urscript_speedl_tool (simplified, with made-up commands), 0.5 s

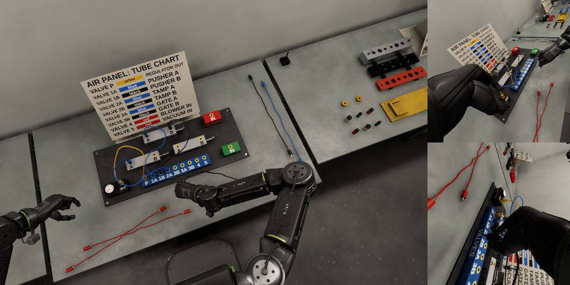R -127 1090 216, -11 84 54, -99 -6 -11, 4, tips 16 26 104, 13 49 105, 6 37 55, -9 35 48, -18 35 44. L -446 886 99, 40 91 -11, -26 0 -96, 14, tips 12 -21 105, 13 -58 105, 6 -37 63, -9 -34 56, -18 -33 50. Base. Camera 1220, -1 94 35, 100 1 0

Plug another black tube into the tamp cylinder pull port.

right: speedl(in_tool([-0.133, 0.027, 0.042, -0.50, -0.20, -0.67]), a=5)
right: rq_move(255)
right: set_thumb([0.000, 0.012, -0.003])
right: set_index([0.002, -0.013, -0.005])
right: set_middle([0.000, 0.002, -0.002])
right: set_ring([0.000, 0.002, -0.002])
right: set_little([-0.001, 0.000, -0.002])
left: speedl(in_tool([0.001, 0.000, 0.000, 0.00, 0.00, 0.00]), a=5)
left: rq_move(210)
left: set_thumb([0.000, 0.000, 0.000])
left: set_index([0.000, 0.000, 0.000])
left: set_middle([0.000, 0.000, 0.000])
left: set_ring([0.000, 0.000, 0.000])
left: set_little([0.000, 0.000, 0.000])
set_base([0.000, 0.000, 0.000])
